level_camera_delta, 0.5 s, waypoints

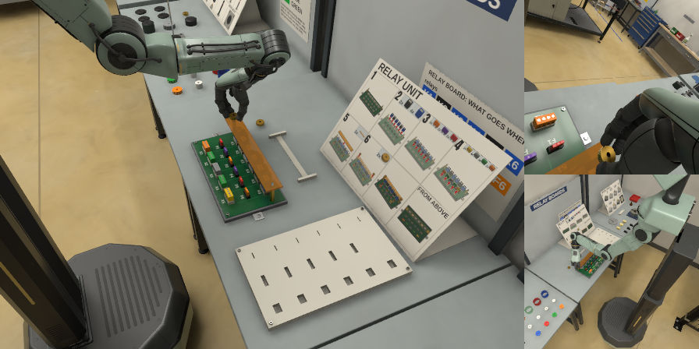R -85 692 946, 0 100 0, -81 0 59, 20, tips 19 36 149, 31 75 150, 8 75 150, -13 49 80. Base. Camera 784, 0 71 71, 100 1 0

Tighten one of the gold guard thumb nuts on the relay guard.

R500500499500579500482t502515496i499491497m500493498r500500496
